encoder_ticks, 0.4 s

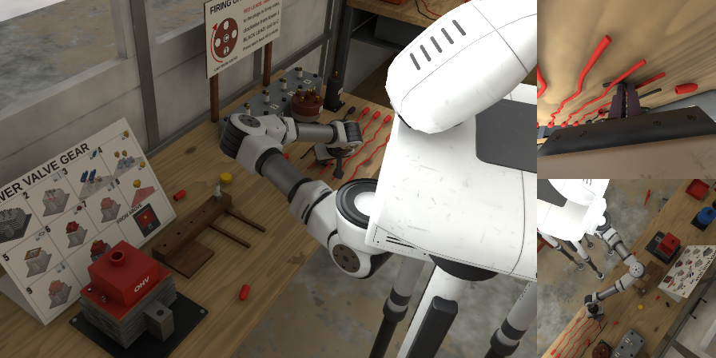R joints 26 98 107 110 125 68 87, 410 -559 17, 33 -47 -82, 82 58 0, 5. Torso joints 643. Base. Camera 256 667 957, 20 -74 -64, -95 -30 5
2339,3167,3267,3301,3472,2826,3043,5,643,0,0,2048

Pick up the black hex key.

2221,3195,3275,3447,3505,2826,3006,0,643,0,0,2048
